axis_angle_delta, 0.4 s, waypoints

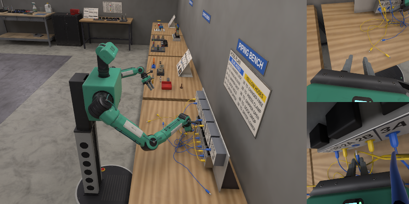R 721 101 70, 42 42 -80, -1 -88 -47, 13. L 382 554 217, 56 -27 -79, -44 -90 0, 33. Base. Camera 388 -1402 1184, 1 87 -50, 100 1 3

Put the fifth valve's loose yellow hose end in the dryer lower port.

right position: -0.4 0.0 0.0; rotation: -0.36 0.33 -0.88 2.8; gripper: 0.0
left position: 0.0 0.0 0.0
base: 0.0 0.0 0.0
